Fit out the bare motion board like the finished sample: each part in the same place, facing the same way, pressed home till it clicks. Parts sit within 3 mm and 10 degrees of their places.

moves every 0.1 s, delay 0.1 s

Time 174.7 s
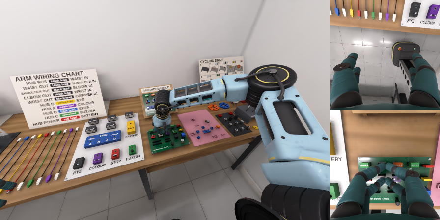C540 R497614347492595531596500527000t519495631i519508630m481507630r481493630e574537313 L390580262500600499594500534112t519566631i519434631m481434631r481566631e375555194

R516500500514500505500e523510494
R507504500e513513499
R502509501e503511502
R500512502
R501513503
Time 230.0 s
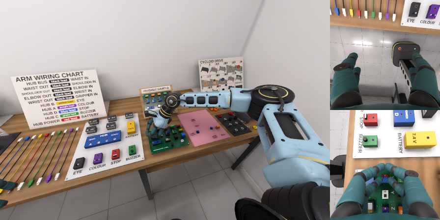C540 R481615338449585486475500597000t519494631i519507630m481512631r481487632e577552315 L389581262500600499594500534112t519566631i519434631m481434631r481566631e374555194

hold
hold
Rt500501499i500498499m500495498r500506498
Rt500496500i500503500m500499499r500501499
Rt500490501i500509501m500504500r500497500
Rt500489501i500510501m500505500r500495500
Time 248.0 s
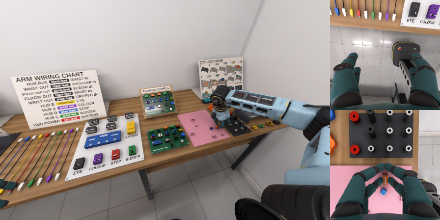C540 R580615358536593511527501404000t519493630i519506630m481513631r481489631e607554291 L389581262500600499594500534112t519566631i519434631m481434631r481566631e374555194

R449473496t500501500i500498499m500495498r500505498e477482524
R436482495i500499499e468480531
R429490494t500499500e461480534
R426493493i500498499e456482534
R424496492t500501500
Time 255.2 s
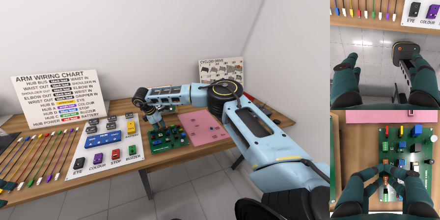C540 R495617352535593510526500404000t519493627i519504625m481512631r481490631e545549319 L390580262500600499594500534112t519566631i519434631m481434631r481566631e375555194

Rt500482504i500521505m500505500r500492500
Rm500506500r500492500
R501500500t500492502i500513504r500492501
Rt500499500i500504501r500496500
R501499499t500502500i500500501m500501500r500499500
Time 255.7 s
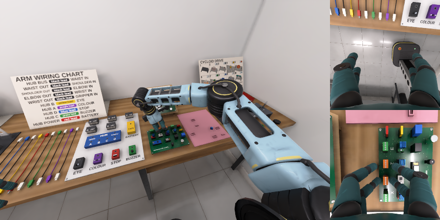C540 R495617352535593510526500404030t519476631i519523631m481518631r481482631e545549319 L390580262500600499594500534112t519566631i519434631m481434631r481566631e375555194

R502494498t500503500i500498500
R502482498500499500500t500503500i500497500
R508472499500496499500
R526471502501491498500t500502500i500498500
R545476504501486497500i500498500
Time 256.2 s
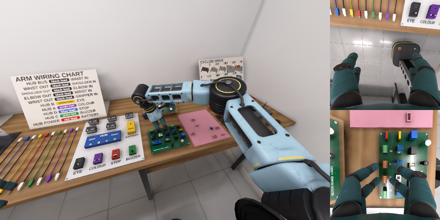C540 R497611352536593511530500405024t519480631i519520631m481518631r481482631e548546319 L390581262500600499594500534112t519566631i519434631m481434631r481566631e375555193

R560484506501482497500
R566490506501479496500t500501500
R568494506502476496500
R567496505503475495500
R567497505503474496500t500501500i500499500
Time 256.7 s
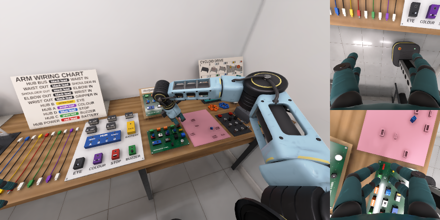C540 R521606355535591525556501417021t519481631i519519631m481518631r481482631e573542315 L389580262500600499594500534112t519566631i519434631m481434631r481566631e374555193

R566498505503474496500e566504470
R566500504503474496500
R566501504503474496500
R566503504504475496500
R567504504504476497500
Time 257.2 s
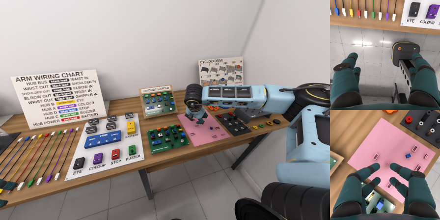C540 R550606357526587542584501446020t519482631i519518631m481518631r481482631e600547299 L389580262500600499594500534112t519566631i519434631m481434631r481566631e374555194

R567505504504479497500
R562508503503482498500
R544516501503486498500
R526522500502491498500
R511518499
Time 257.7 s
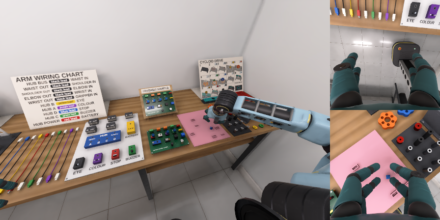C540 R568611359518585549593501464019t519482631i519518631m481518631r481482631e614559280 L389580263500600500594500534112t519566631i519434631m481434631r481566631e374555194

hold
hold
hold
hold
hold
hold
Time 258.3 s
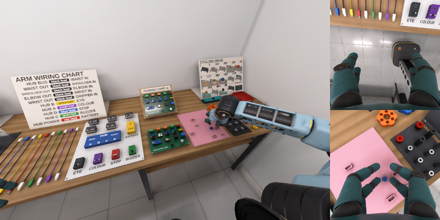C540 R569613359518585550594500466019t519482631i519518631m481518631r481482631e615560279 L389580263500600499594500534112t519566631i519434631m481434631r481566631e374555194

hold
R500500500
R499500500
hold
hold
R500499499
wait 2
R500505499500501501500
R500511499500503501500
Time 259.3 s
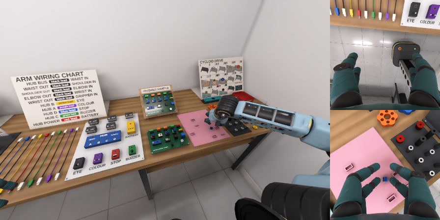C540 R569613359518585550594500466019t519482631i519518631m481518631r481482631e614560279 L389580263500600499594500534112t519566631i519434631m481434631r481566631e374555194

R500515499
R500516499
R501514499
R501510499
R500506499
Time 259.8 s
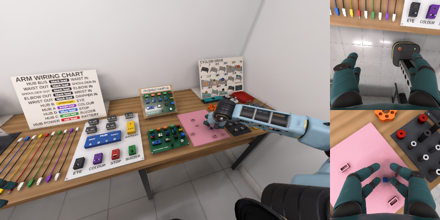C540 R569619359519585549593501463019t519482631i519518631m481518631r481482631e614559280 L389580263500600499594500534112t519566631i519434631m481434631r481566631e374555194

hold
hold
hold
hold
Rt500505500i500496500m500496500r500505500
hold
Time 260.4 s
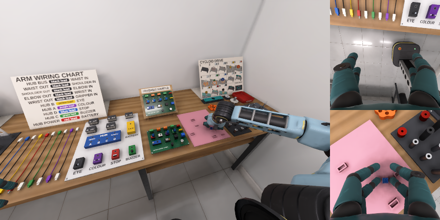C540 R569620359519585549593501463016t519484631i519517631m481517631r481484631e614559280 L389580263500600499594500534112t519566631i519434631m481434631r481566631e374555194

Rt500505500m500496500
Rt500505500i500496500m500496500r500505500
Rt500505500i500496500m500496500r500505500
Rt500505500m500495500
Rt500505500i500496501m500501500r500499500
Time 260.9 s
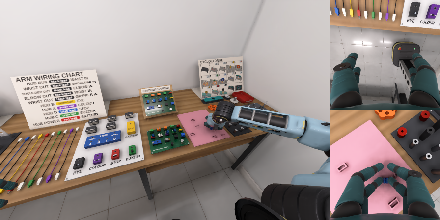C540 R569620359519585549593501463004t519491631i519512631m481514631r481488632e614559280 L389580263500600499594500534112t519566631i519434631m481434631r481566631e374555194

Rt500505500i500496501m500501500
Ri500496500
Ri500495500
Rt500503498i500495498m500494498r500506498
R500500499t500506497i500490496m500489496r500511496
Rt500504498i500495497m500493498r500507498
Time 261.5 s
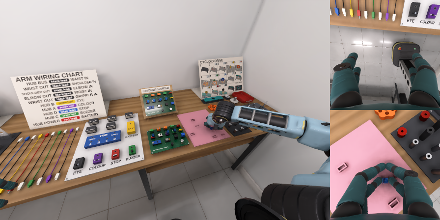C540 R569620359519585549593501463000t518495631i519508632m481514631r481487631e614559280 L389580263500600499594500534112t519566631i519434631m481434631r481566631e374555194

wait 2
Ri500495498
R501498499
R501496499t500503499i500495498
R501493499
R500490499
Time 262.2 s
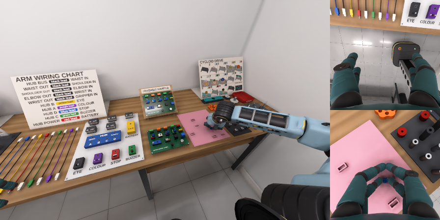C540 R569620359519585549593501463000t518496631i519508631m481513631r481488631e614560280 L389580263500600499594500534112t519566631i519434631m481434631r481566631e374555194

R499480499500502500500
R497466499500504500500t500502499
R485462496500508500500i500496498
R465469492500513500500
R447481488500518499500
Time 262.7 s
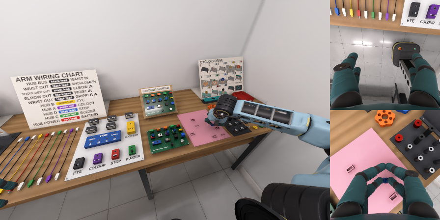C540 R565609358522585548590501456000t518495631i519508631m481513631r481488631e612557284 L389580263500600499594500534112t519566631i519434631m481434631r481566631e374555194

R437489486500521499500e451468560
R433493485500524499500e442469560
R433495484500525500500e434472555
R434497483500526500500
R434498483500526500500
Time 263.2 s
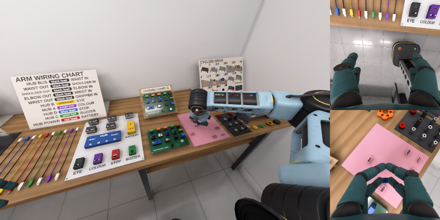C540 R542606353535585539574500433000t518495631i519508631m481513631r481488631e590546306 L389581262500600499594500534112t519566631i519434631m481434631r481566631e374555194

R433500483500526501500
R433502483500526501500e423495526
R432503483500525501500e420493518
R431504483500523501500e418490509
R435506484501520501500e423492502
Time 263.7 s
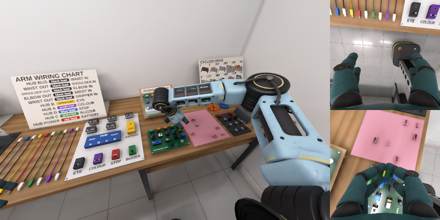C540 R513606346548585522542500409000t518495631i519508631m481513631r481488631e559542317 L390580262500600499594500534112t519566631i519434631m481434631r481566631e374555194

R444510486501517501500e434500498
R459515490501512501500
R477519494500507501500
R491518497
R499512499
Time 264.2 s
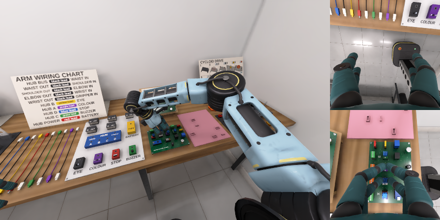C540 R497612343551585514527500404000t518495631i519508631m481513631r481488631e541544317 L390581262500600499594500534112t519566631i519434631m481434631r481566631e375555194

Rt500501499
R501502500
Ri500497498
Rt500502499i500497498
hold
hold
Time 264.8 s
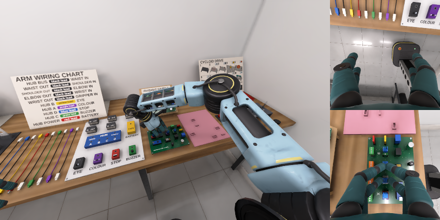C540 R497614343551585514527500404000t519495631i519508630m481513631r481488631e540545317 L390580262500600499594500534112t519566631i519434631m481434631r481566631e375555194

hold
R503499499
hold
hold
hold
Ri500496499
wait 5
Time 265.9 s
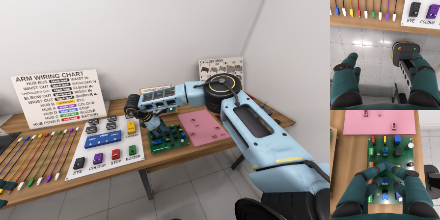C540 R497613343551585514527500404000t519495631i519508631m481513631r481488631e541545318 L390580262500600499594500534112t519566631i519434631m481434631r481566631e375555194

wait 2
R500501500
R499502500
R499503500
R500503499
R501503499
hold
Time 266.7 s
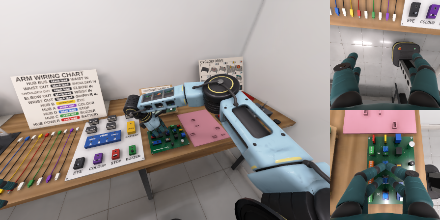C540 R497615343551585514527500404000t519495631i519508631m481513631r481488631e540545318 L390580262500600499594500534112t519566631i519434631m481434631r481566631e375555194

hold
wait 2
R502499499
R503499499
R504499500
R503500500
